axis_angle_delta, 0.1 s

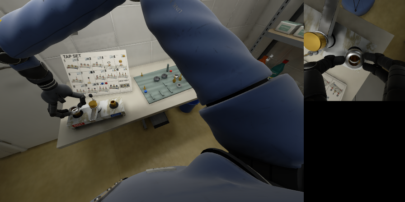R 581 304 106, -1 -1 -100, -46 89 -1, 46, tips 0 -36 160, 15 32 161, -15 33 160. Base. Camera 130 -22 591, 62 -18 -77, -28 -96 0

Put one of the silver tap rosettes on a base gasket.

position: 0.1 0.0 -0.6; rotation: -0.29 -0.96 0.00 0.4; gripper: 3.1; thumb: 0.0 0.5 -0.2; index: 0.0 -0.3 -0.1; middle: 0.0 -0.6 -0.2
base: 0.0 0.0 0.0
